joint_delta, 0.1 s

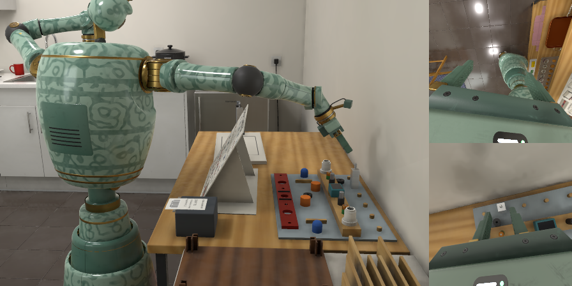R joints 89 104 -101 78 80 -58 -104, 285 -818 158, 19 -55 -82, -95 -30 -2, 38. L joints 145 60 -116 115 157 -118 91, 394 295 369, 0 0 -100, 0 -100 0, 110. Torso joints 330. Base. Camera -1223 -962 609, 88 37 -28, 38 -92 -2

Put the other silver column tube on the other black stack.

R489444464390539570431500 B500500500
